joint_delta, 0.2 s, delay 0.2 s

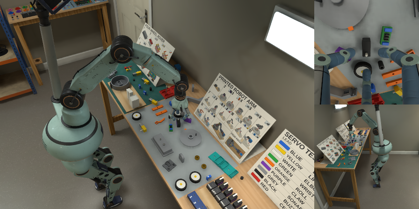R joints 26 35 90 4 48 -154, 480 -242 922, -1 0 -100, -58 81 0, 49, tips 0 -33 146, 29 16 147, -28 16 147. Torso joints 278. Base. Camera -110 -1071 2008, 34 63 -70, 88 -48 -1

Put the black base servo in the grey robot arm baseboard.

R498504501500495496492t500505500i496498500m504498500
